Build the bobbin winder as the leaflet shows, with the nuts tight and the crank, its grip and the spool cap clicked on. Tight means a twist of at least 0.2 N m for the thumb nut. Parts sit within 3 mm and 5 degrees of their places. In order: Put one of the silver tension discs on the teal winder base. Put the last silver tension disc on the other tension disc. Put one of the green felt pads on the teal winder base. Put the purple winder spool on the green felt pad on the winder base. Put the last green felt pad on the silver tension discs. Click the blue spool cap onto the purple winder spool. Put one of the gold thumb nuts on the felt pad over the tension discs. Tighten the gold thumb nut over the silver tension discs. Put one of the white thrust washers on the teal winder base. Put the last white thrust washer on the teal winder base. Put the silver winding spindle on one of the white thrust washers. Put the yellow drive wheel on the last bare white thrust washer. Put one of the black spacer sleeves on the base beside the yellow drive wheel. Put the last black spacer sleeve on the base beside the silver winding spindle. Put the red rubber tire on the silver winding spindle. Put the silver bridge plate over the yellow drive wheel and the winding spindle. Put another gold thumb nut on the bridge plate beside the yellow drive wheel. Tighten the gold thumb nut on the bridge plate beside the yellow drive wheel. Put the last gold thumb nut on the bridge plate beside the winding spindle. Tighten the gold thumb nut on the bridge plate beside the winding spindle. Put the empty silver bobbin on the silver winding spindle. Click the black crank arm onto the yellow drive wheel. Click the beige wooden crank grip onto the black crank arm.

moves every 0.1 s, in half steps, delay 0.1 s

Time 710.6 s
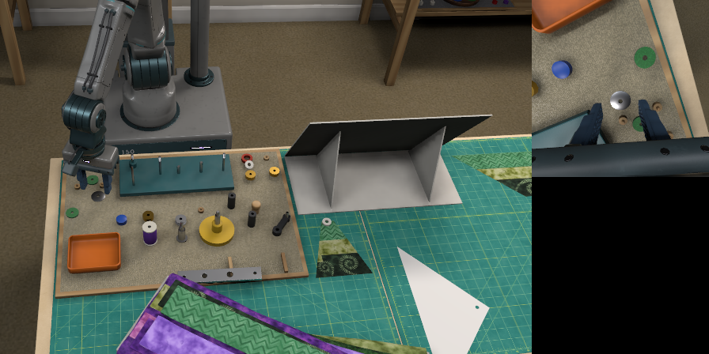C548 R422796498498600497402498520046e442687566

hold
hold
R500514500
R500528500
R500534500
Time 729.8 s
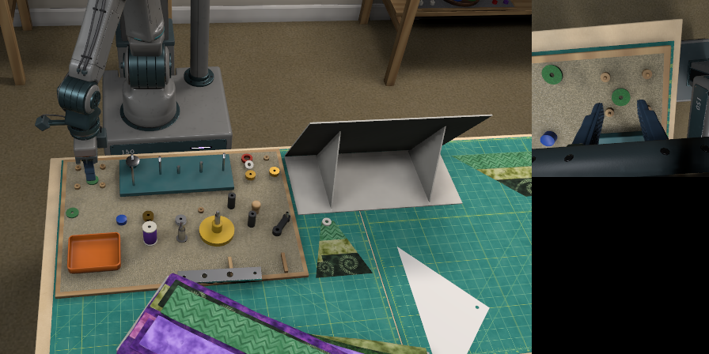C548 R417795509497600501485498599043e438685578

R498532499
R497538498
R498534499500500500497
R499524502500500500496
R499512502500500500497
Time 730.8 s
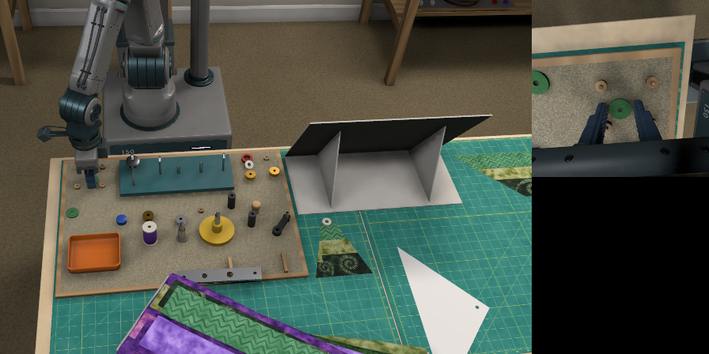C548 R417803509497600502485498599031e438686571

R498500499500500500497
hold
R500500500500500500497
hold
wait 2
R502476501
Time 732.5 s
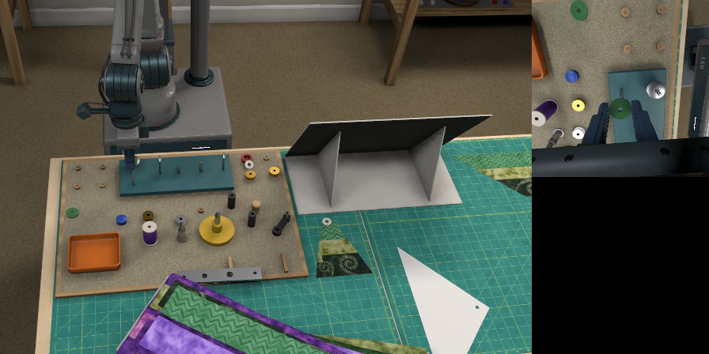C548 R442781503496600501485498599028e440684583

R500510500
hold
hold
hold
R501504503
R500506504
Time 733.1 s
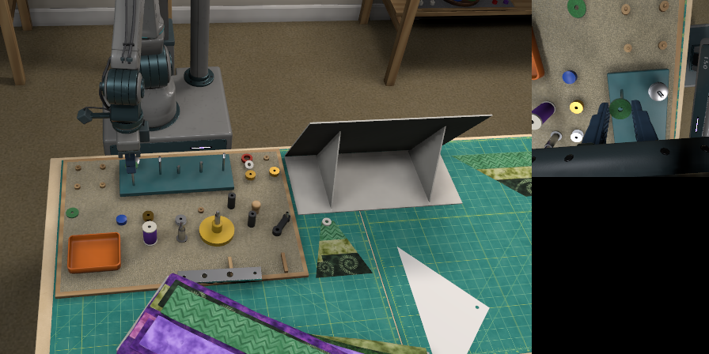C548 R442782503497600501485498599028e440684583

R500506504
R499504502
R499504502
hold
R500502500
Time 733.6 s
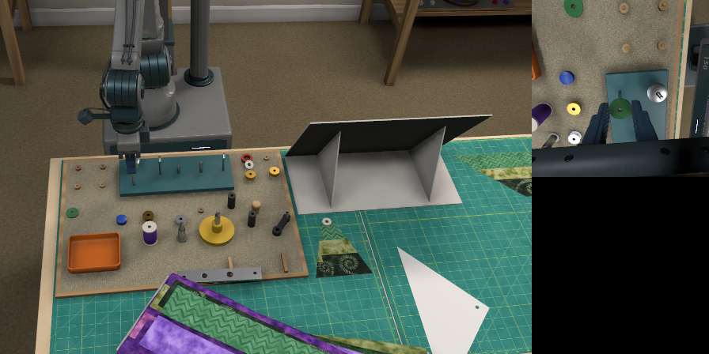C548 R442783504497600501485498599028e440684583

hold
R502504501
hold
R499504502
hold
hold
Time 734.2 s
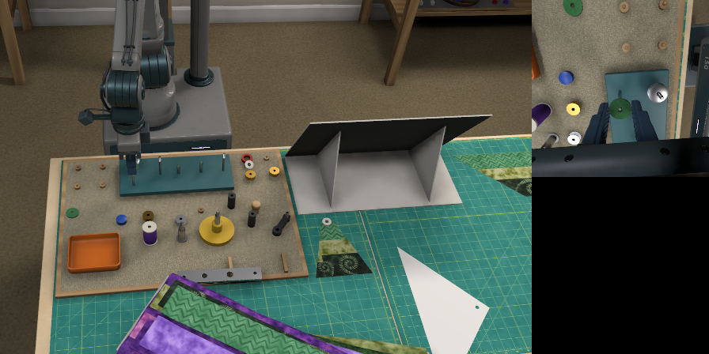C548 R442784504497600501485498599028e440684582

hold
hold
R499520502
R497538501
R499546502
R501546503
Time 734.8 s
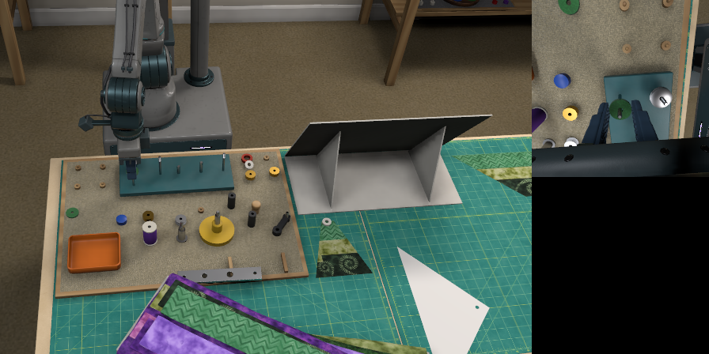C548 R442789504497600501485498599028e441684580

R501546503
R503544504
R501530503
R501514503
hold
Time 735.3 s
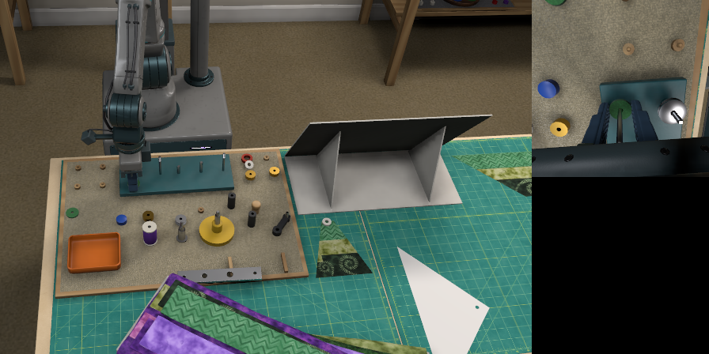C548 R442799504497600501485499599028e442685574

R501502503500500500509
hold
hold
R501498498
hold
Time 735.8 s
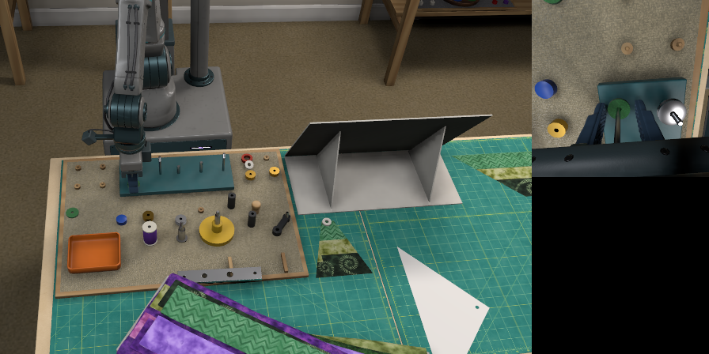C548 R442799505497600501485499599037e442685574

hold
hold
R500476500
R498450499
R497430498
R497420494500500500504
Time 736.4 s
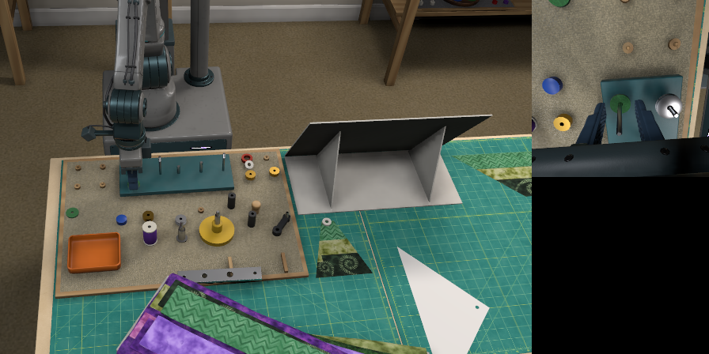C548 R442792504497600501485499599037e441684579

R505418480
R514424462
R525458439
R535494421
R540522408
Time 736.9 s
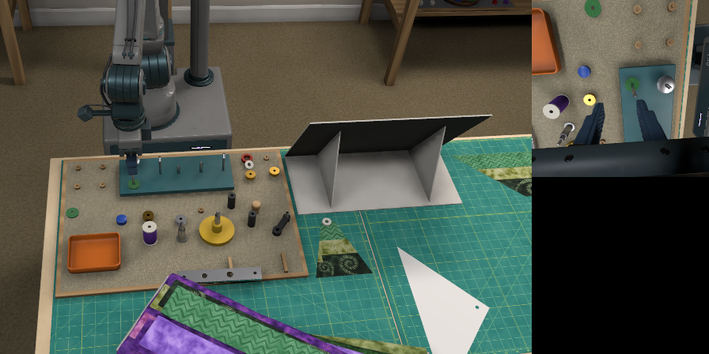C548 R446776495497600501485499599041e442685575

R541534403500500500503
R534538407
R526536416
R519530437
R514522459
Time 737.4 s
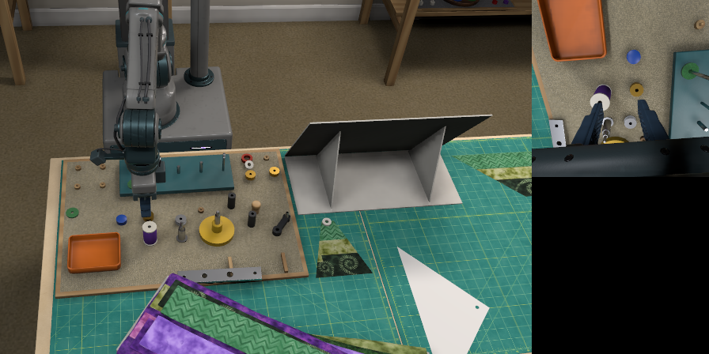C548 R454783473496600502485498599044e448691555

R506512481
R501504494500500500504
hold
R500500500500500500497
hold
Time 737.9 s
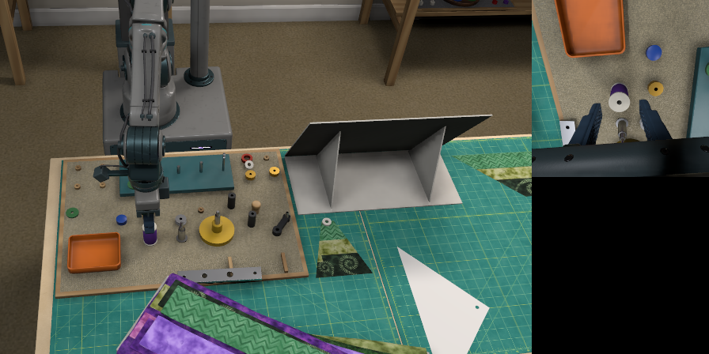C548 R456786468497600502485498599047e450694549

hold
hold
hold
R498520499
R498542499
R499554497
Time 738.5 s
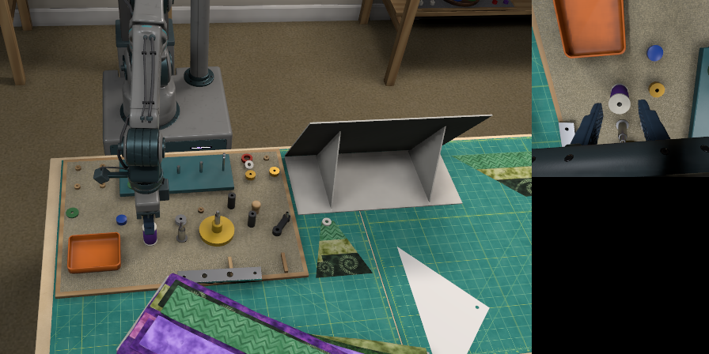C548 R456790467497600502485498599045e450695547

R499552497
R499550497
R498546499
R500530500
R502512501
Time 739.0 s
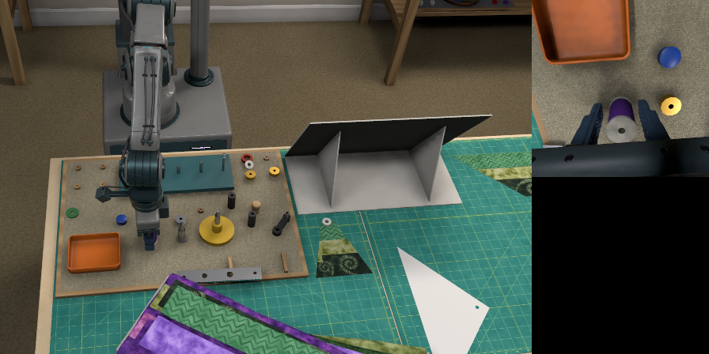C548 R456802467497600502485498599045e451698542

R502504501
R502504501
hold
hold
R500498500500500500477
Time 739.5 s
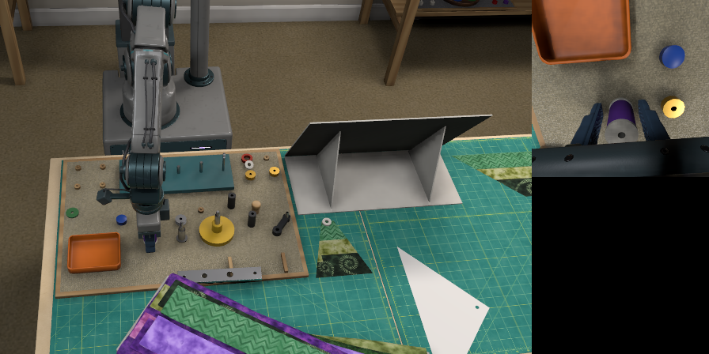C548 R456803467497600502485498599045e451698542

hold
R500500500
hold
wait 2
R497476510
R492450523
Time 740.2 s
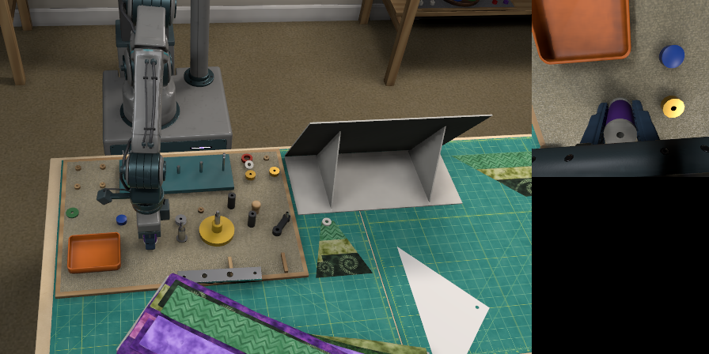C548 R456803467497600502485498599030e451698542

R481436554
R471436585
R460432599
R458430600
R459434601
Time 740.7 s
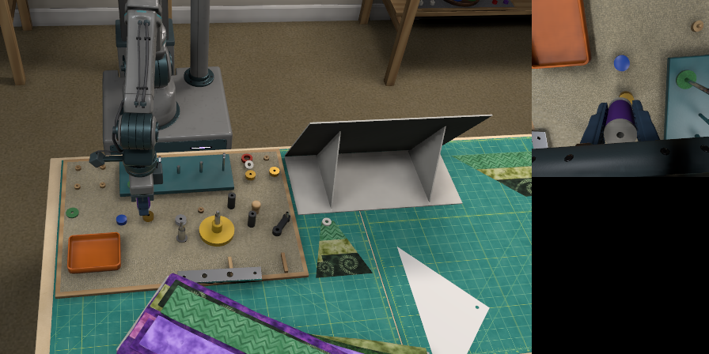C548 R449786486497600501485499599030e444687568

R466446598
R475480573
R485512540
R493518512
R498506503
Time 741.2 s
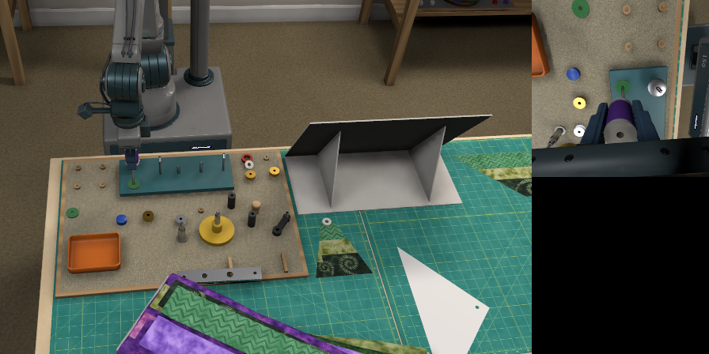C548 R442780504497600501485498599030e440684584

R499500502
hold
hold
R500508500
R502514501
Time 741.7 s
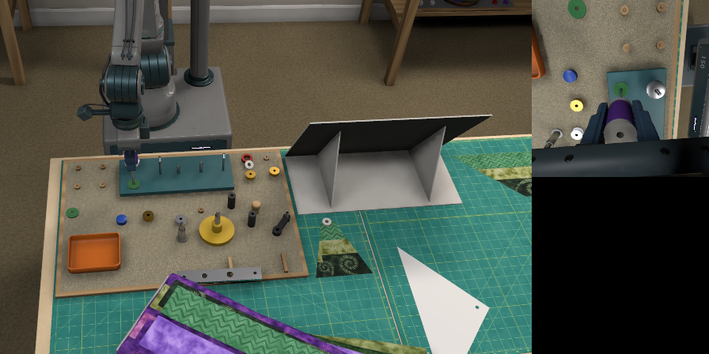C548 R442781504497600502485498599030e440684584

R500514500
R500510500
R499506502
R499504502
R500504500
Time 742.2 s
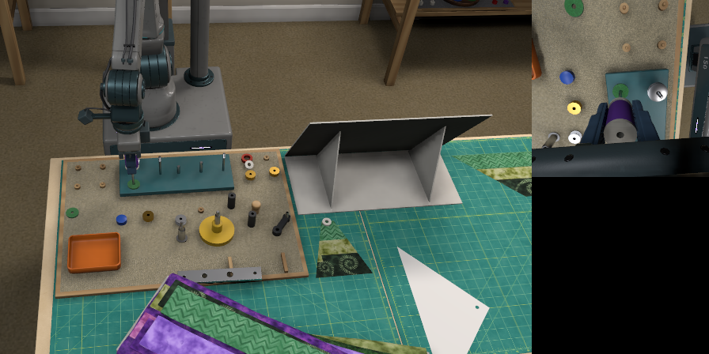C548 R442783504497600502485498599030e440684583

R501504498
hold
R502502501
R500504500
R500504500
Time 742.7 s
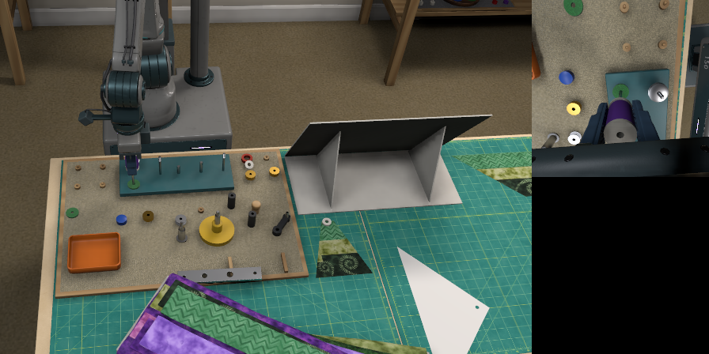C548 R442784504497600502485498599030e440684582

hold
hold
hold
R498518499
R498536499
R501544498
